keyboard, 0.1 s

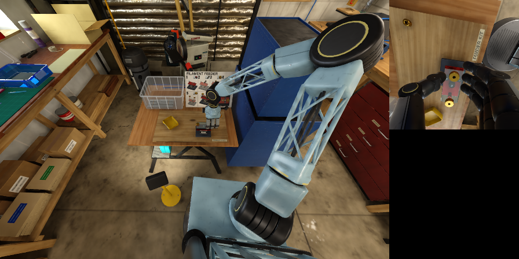R 115 739 575, 0 100 0, 9 0 -100, 36, tips 0 -31 175, 30 28 178, 0 28 178, -30 28 178. Camera 871, 0 82 57, 100 0 0

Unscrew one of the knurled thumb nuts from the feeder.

> r1 e5
